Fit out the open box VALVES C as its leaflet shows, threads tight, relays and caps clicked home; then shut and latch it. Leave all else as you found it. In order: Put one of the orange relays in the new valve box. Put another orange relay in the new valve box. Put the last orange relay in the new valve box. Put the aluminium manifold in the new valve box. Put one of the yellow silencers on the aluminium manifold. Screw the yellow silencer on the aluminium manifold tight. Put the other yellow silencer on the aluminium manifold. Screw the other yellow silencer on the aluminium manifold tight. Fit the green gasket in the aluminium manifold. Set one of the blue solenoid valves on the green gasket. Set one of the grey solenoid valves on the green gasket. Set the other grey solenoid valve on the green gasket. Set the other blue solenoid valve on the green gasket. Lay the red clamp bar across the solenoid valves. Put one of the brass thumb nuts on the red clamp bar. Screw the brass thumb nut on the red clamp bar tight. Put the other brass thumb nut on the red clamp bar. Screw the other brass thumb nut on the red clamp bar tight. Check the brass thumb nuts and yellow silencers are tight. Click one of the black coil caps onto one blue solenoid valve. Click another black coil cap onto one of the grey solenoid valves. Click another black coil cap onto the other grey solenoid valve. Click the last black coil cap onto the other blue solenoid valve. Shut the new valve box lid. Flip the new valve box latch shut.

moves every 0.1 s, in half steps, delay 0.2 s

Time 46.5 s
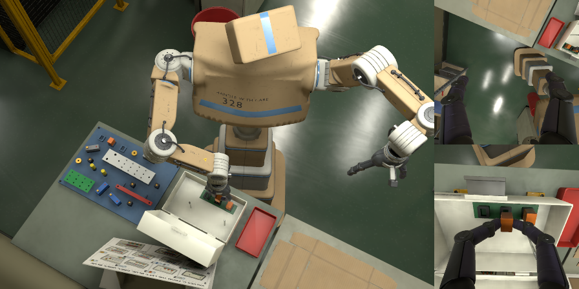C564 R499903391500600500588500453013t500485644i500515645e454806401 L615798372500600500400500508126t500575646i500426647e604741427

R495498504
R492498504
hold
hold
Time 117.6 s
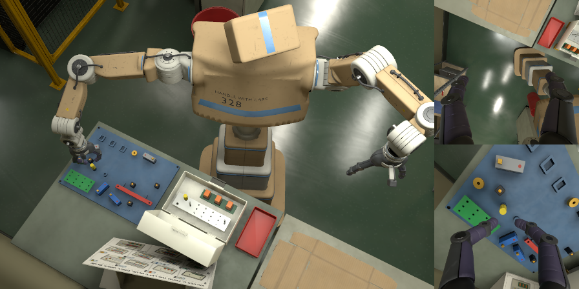C564 R369904431501600500596499529027t500478646i500522647e386807474 L615798372500600500400500508126t500575646i500426647e605741426

hold
hold
hold
hold
R504496501
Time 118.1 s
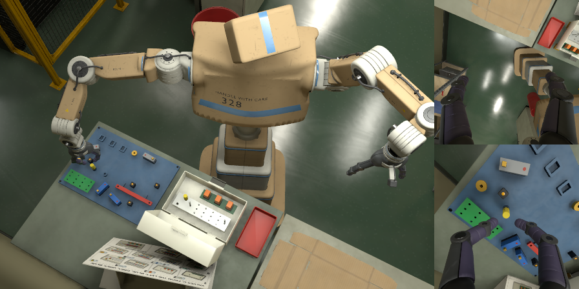C564 R368906431500600500596500529027t500478646i500522647e386807473 L615798372500600500400500508126t500575646i500426647e605741426

R506496499
hold
hold
R503496502
hold
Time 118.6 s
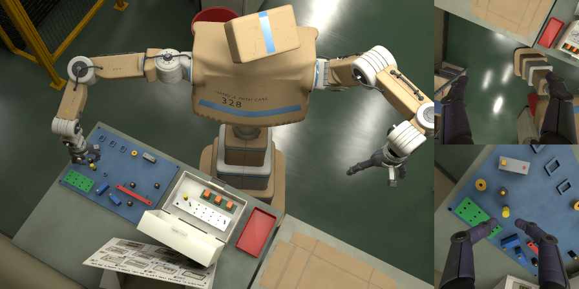C564 R368906431500600500596500529027t500478646i500522647e386807473 L615798372500600500400500508126t500575646i500426647e605741426

R502502501
R500516503
R500526503
R502530501
R502528501t500504501i500495500
R503522502
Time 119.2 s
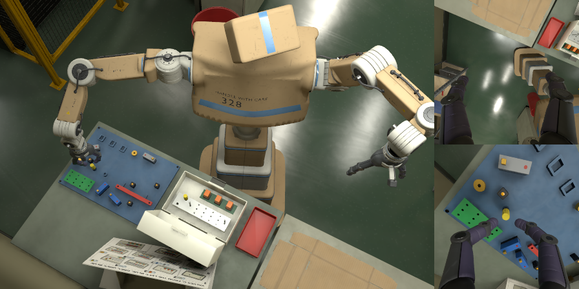C564 R368910431500600500596500529027t500478646i500522647e387808471 L615798372500600500400500508126t500575646i500426647e605741426

R503516502t500505500i500495500
Rt500506500i500494500
Rt500506500i500495500
Rt500505500i500494500
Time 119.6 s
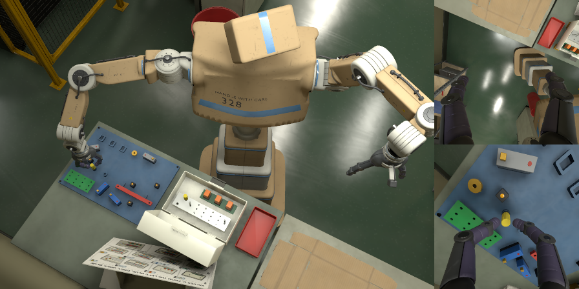C564 R368915431500600500596500529019t500481646i500517647e387809468 L615798372500600500400500508126t500575646i500426647e605741426

Rt500504498i500493497
Rt500515492i500477488
Rt500524487i500466479
Rt500522488i500469482
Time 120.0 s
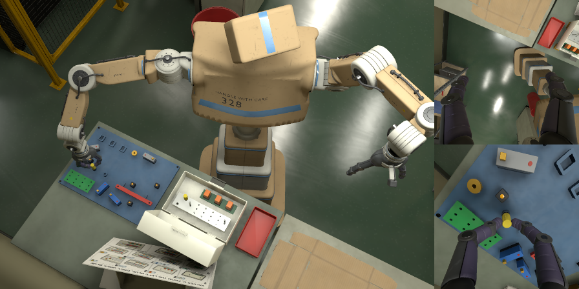C564 R368916431500600500596500529012t500486647i500514647e387809468 L615798372500600500400500508126t500575646i500426647e605741426

Rt500523487i500467480
R503484502500498500500t500524487i500466479
R504456501500496500500t500524487i500465478
R524440491500480500500t500525486i500464477
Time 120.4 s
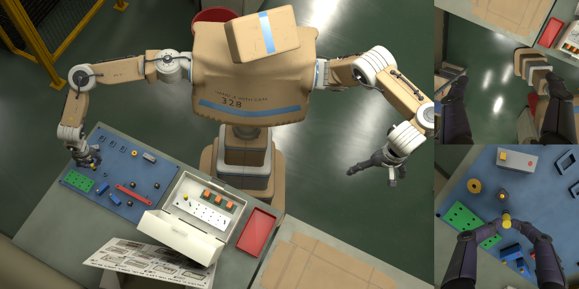C564 R368916431500600500596500529009t500487645i500512646e387809468 L615798372500600500400500508126t500575646i500426647e605741426

R563442473500446500500
R593452457500420500500
R606464452500410500500
R611470449501406498500
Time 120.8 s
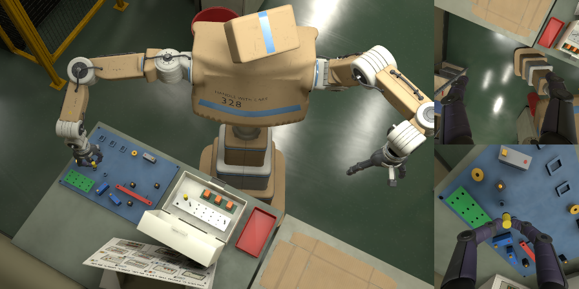C564 R374906428500600500588500547009t500487645i500512646e386807472 L615798372500600500400500508126t500575646i500426647e605741426

R607474451501406498500e505488434
R609474452501404498500e511486426
R607474451500406500500e517484418
R610474450500406500500e527484408
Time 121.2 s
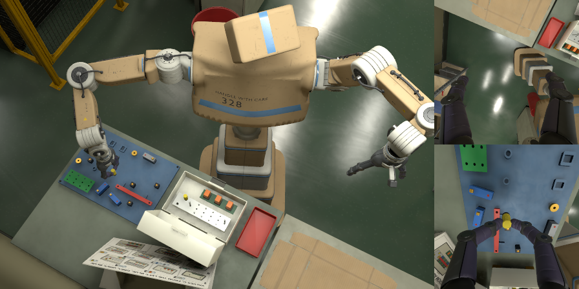C564 R397899416500600500536500593009t500487645i500512646e387805463 L615798372500600500400500508126t500575646i500426647e604741426

R609472452501408498500e537482405
R607474451501408498500e544484405
R607474451500408497500e557480405
R609478452500406497500
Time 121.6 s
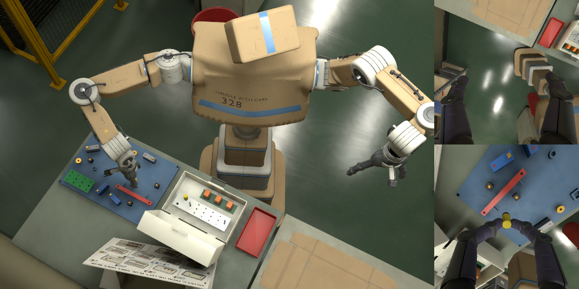C564 R421894405499600500466500594009t500487645i500512646e393802444 L615798372500600500400500508126t500575646i500426647e604741426

R609484452500406500500
R602496454500412500500
R591514459500420497500
R566530472500442497500
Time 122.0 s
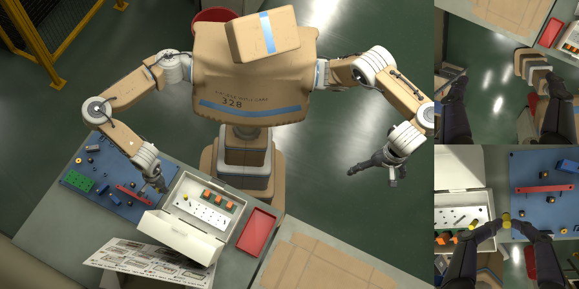C564 R444890394499600500412499548009t500487645i500512646e407798423 L615798372500600500400500508126t500575646i500426647e604741426

R531536488498472499500
R506530499
R498516503
hold
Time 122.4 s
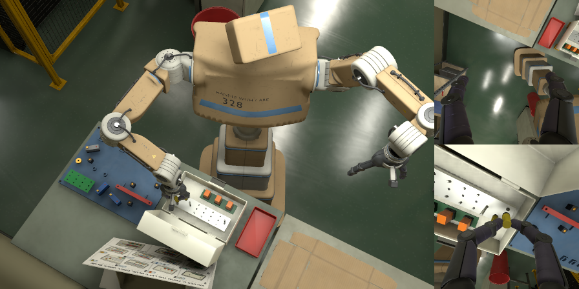C564 R459896387500600501400500507009t500487645i500512646e420801413 L616798372500600500400500508126t500575646i500426647e604740426

hold
hold
hold
hold
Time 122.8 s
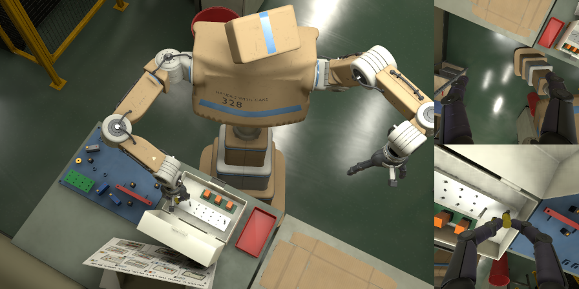C564 R459898387500600500400500507009t500487645i500512646e420802413 L615798372500600500400500508126t500575646i500426647e604740426

R496498505
hold
hold
hold
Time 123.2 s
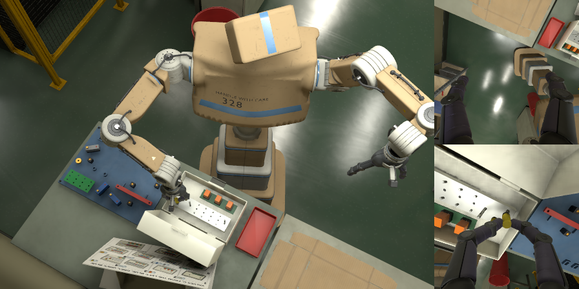C564 R458898387500600500400500507009t500487645i500512646e419802413 L615798372500600500400500508126t500575646i500426647e604741426

R499502502511498506500
R499504502523498510500
R502502501517500508500
hold
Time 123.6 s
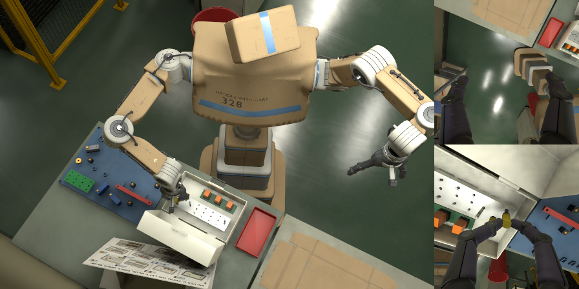C564 R458899387498600506400497506009t500487645i500512646e421802412 L615798372500600500400500508126t500575646i500426647e604741426

hold
hold
R498498503
R499502502
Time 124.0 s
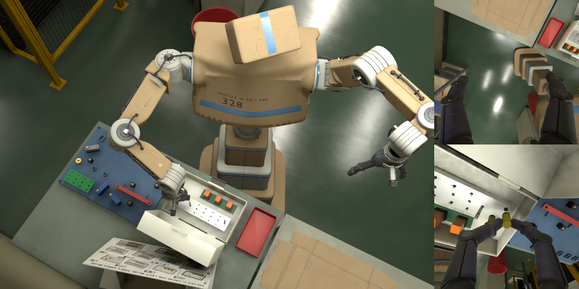C564 R458899387495599511400495506009t500487645i500512646e426803409 L615798372500600500400500508126t500575646i500426647e604740426

R500506503
R500506503503500500500
R499506502
R499506504
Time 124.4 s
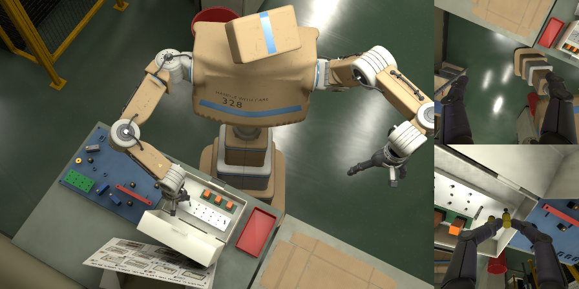C564 R458900387495599511400495506009t500487645i500512646e426803409 L615798372500600500400500508126t500575646i500426647e604741426

R499508504
R500506503
R500504503
R500504503
